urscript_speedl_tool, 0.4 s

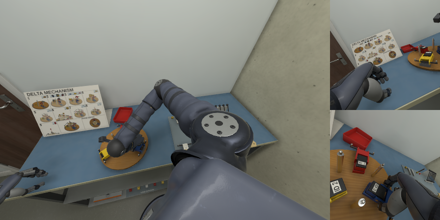R -171 611 303, 0 100 1, 32 0 95, 40, tips 15 19 124, 24 74 125, 7 74 125, -10 40 59, -20 38 54. L -545 562 120, 27 88 38, 19 34 -92, 20, tips 15 -30 124, 21 -64 126, 4 -64 125, -12 -65 122, -27 -67 110. Base. Head -55 46. Camera 663, 0 72 70, 100 0 0

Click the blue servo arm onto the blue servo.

speedl(in_tool([0.001, 0.000, 0.006, 0.00, 0.00, 0.00]), a=5) # right
rq_move(190) # right
set_thumb([0.000, 0.000, 0.000]) # right
set_index([0.000, 0.000, 0.000]) # right
set_middle([0.000, 0.000, 0.000]) # right
set_ring([0.000, 0.000, 0.000]) # right
set_little([0.000, 0.000, 0.000]) # right
speedl(in_tool([0.000, 0.000, 0.000, 0.00, 0.00, 0.00]), a=5) # left
rq_move(203) # left
set_thumb([0.000, 0.000, 0.000]) # left
set_index([0.000, 0.000, 0.000]) # left
set_middle([0.000, 0.000, 0.000]) # left
set_ring([0.000, 0.000, 0.000]) # left
set_little([0.000, 0.000, 0.000]) # left
set_base([0.000, 0.000, 0.000])
set_head([0.00, 0.00])
